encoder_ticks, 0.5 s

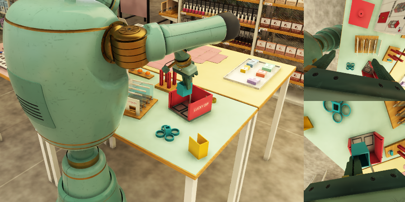R joints 100 32 -123 105 -130 71 -104, 478 -171 185, 25 -7 -97, 26 97 -1, 2. L joints 116 35 -109 132 125 -88 28, 317 121 327, 0 0 -100, 100 0 0, 110. Torso joints 417. Base. Camera -552 -787 831, 67 53 -52, 62 -78 0
3186,2408,648,3241,574,2858,865,2,3363,2450,809,3547,3475,1046,2365,110,417,0,0,2048

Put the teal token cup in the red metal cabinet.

3099,2289,670,3059,603,2815,827,0,3363,2449,810,3547,3475,1046,2366,110,417,0,0,2048
